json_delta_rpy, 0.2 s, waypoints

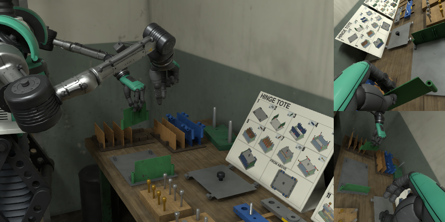R 428 -243 354, 6 11 -99, 27 95 12, 25, tips 15 27 124, 24 67 125, 6 67 126, -10 41 66, -21 39 59. L 423 241 173, 6 -6 -100, -70 70 -8, 0, tips 15 -40 124, 25 -51 126, 7 -54 124, -10 -42 56, -22 -42 51. Base. Camera 208 -1320 664, 21 93 -31, 98 -22 0

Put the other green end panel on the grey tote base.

{"right": {"position": {"x": -0.2, "y": -0.1, "z": 0.3}, "thumb": {"thumb_x": 0.0, "thumb_y": -0.6, "thumb_z": 0.0}, "index": {"index_x": 0.0, "index_y": 0.1, "index_z": 0.0}, "middle": {"middle_x": 0.0, "middle_y": -0.1, "middle_z": 0.0}, "ring": {"ring_x": 0.0, "ring_y": 0.1, "ring_z": -0.5}, "little": {"little_x": 0.4, "little_y": 0.0, "little_z": 0.0}}, "left": {"position": {"x": -9.7, "y": -21.1, "z": -0.3}, "rotation": {"roll": 0.0, "pitch": 0.0, "yaw": -10.0}, "thumb": {"thumb_x": 3.0, "thumb_y": -16.0, "thumb_z": -6.0}, "index": {"index_x": -3.0, "index_y": 9.2, "index_z": -3.8}, "middle": {"middle_x": -0.9, "middle_y": 5.4, "middle_z": -2.9}, "ring": {"ring_x": 0.0, "ring_y": -1.0, "ring_z": 0.0}, "little": {"little_x": 0.3, "little_y": 0.0, "little_z": -0.1}}}
